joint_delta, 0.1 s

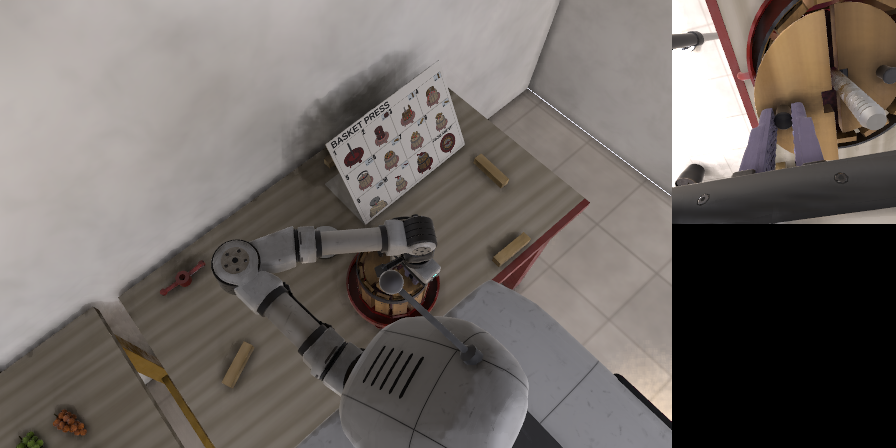R joints -15 98 91 139 85 83 146, 424 -259 951, -1 0 -100, 100 1 -1, 16. Torso joints 686. Base. Camera 143 94 2147, 38 -23 -90, -63 -77 -8

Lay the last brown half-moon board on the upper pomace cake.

R493498504496506497513484 B500500500
